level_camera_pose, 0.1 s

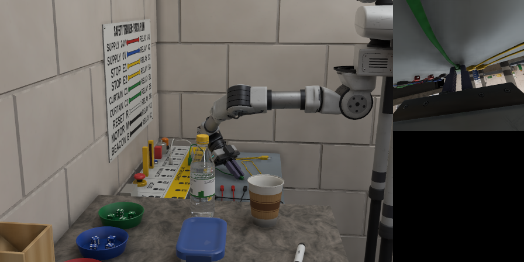R 159 624 1762, 54 61 -58, 73 0 68, 12. Base. Camera 641, 0 25 97, 100 0 0
R540656691554561442573500568012 B500500500

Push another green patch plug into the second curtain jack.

R539651691553562443573500568000
